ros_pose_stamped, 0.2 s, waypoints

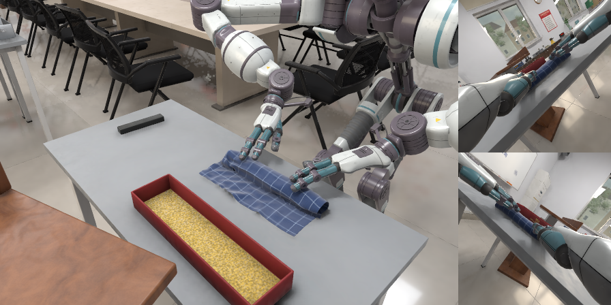R 649 -34 758, 36 15 -92, 86 35 39, 35, tips 72 128 92, 37 177 120, 6 190 126. L 647 205 759, 36 -14 -92, -86 34 -38, 35, tips 72 -128 92, 38 -177 119, 6 -189 126. Base. Camera 1303 580 1363, -54 -64 -55, -76 65 -2
right_pose: {position: {x: 0.6490, y: -0.0338, z: 0.7581}, orientation: {x: 0.548, y: 0.813, z: 0.164, w: 0.108}}
right_gripper: {position: 0.0353}
right_thumb: {thumb_x: 0.0723, thumb_y: 0.1277, thumb_z: 0.0916}
right_index: {index_x: 0.0374, index_y: 0.1771, index_z: 0.1197}
right_middle: {middle_x: 0.0060, middle_y: 0.1898, middle_z: 0.1256}
left_pose: {position: {x: 0.6470, y: 0.2045, z: 0.7587}, orientation: {x: -0.549, y: 0.812, z: -0.163, w: 0.110}}
left_gripper: {position: 0.0350}
left_thumb: {thumb_x: 0.0723, thumb_y: -0.1276, thumb_z: 0.0921}
left_index: {index_x: 0.0380, index_y: -0.1770, index_z: 0.1194}
left_middle: {middle_x: 0.0060, middle_y: -0.1891, middle_z: 0.1258}
base: {forward: 0.0000, left: 0.0000, turn_left: 0.000}

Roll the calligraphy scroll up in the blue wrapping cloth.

right_pose: {position: {x: 0.6360, y: -0.0338, z: 0.7579}, orientation: {x: 0.547, y: 0.815, z: 0.158, w: 0.104}}
right_gripper: {position: 0.0333}
right_thumb: {thumb_x: 0.0716, thumb_y: 0.1280, thumb_z: 0.0917}
right_index: {index_x: 0.0384, index_y: 0.1737, index_z: 0.1229}
right_middle: {middle_x: 0.0060, middle_y: 0.1901, middle_z: 0.1253}
left_pose: {position: {x: 0.6342, y: 0.2049, z: 0.7570}, orientation: {x: -0.549, y: 0.813, z: -0.158, w: 0.108}}
left_gripper: {position: 0.0331}
left_thumb: {thumb_x: 0.0723, thumb_y: -0.1277, thumb_z: 0.0920}
left_index: {index_x: 0.0380, index_y: -0.1747, index_z: 0.1220}
left_middle: {middle_x: 0.0061, middle_y: -0.1892, middle_z: 0.1261}
base: {forward: 0.0001, left: 0.0001, turn_left: 0.000}
